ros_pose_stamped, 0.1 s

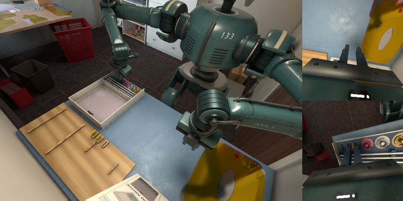R 291 -341 851, -21 -30 -93, -1 95 -31, 8. L 454 146 929, -9 1 -100, -1 100 1, 22. Base. Camera 728 145 1371, -57 -36 -74, -60 80 8
right_pose: {position: {x: 0.2914, y: -0.3414, z: 0.8507}, orientation: {x: -0.013, y: -0.982, z: 0.155, w: 0.106}}
right_gripper: {position: 0.0084}
left_pose: {position: {x: 0.4539, y: 0.1463, z: 0.9291}, orientation: {x: 0.003, y: -0.999, z: -0.004, w: 0.044}}
left_gripper: {position: 0.0224}
base: {forward: 0.0000, left: 0.0000, turn_left: 0.000}

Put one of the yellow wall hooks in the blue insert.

right_pose: {position: {x: 0.2916, y: -0.3409, z: 0.8487}, orientation: {x: -0.015, y: -0.982, z: 0.155, w: 0.106}}
right_gripper: {position: 0.0002}
left_pose: {position: {x: 0.4537, y: 0.1461, z: 0.9290}, orientation: {x: 0.003, y: -0.999, z: -0.004, w: 0.044}}
